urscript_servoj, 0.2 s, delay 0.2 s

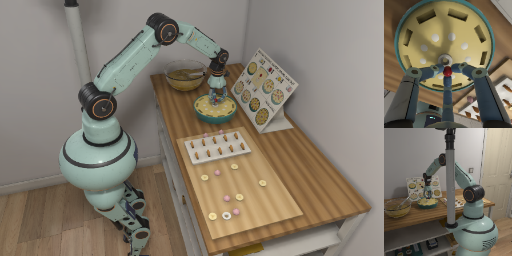R joints -19 44 80 -2 51 108, 561 190 90, 0 0 -100, 4 -100 0, 18, tips 0 -18 146, 14 7 145, -15 8 146. Torso joints 320. Base. Camera 104 -980 921, 21 74 -63, 96 -27 0
servoj([-0.3252, 0.7741, 1.4042, -0.0302, 0.8941, 1.8771])
rq_move(223)
set_thumb([0.000, -0.018, 0.146])
set_index([0.014, 0.007, 0.145])
set_middle([-0.015, 0.008, 0.146])
set_torso([0.320])
set_base([0.000, 0.000, 0.0000])

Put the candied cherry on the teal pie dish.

servoj([-0.3272, 0.7792, 1.3982, -0.0253, 0.8897, 1.8767])
rq_move(250)
set_thumb([0.000, -0.015, 0.144])
set_index([0.011, 0.004, 0.143])
set_middle([-0.011, 0.006, 0.144])
